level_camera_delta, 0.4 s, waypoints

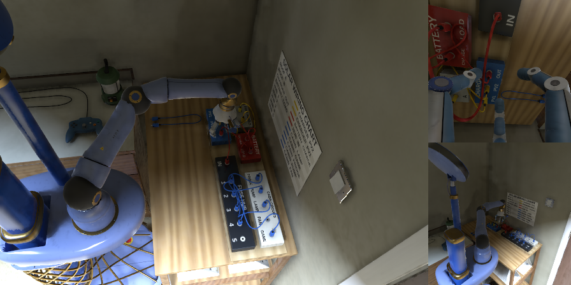R 76 1150 853, -8 100 5, -98 -9 18, 65, tips 0 -40 147, 35 20 147, -35 20 146. Base. Camera 2098, 3 83 56, 100 -4 0

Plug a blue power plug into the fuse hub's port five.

R458507523506440507499t500501500i500500500m500500500 B500500500
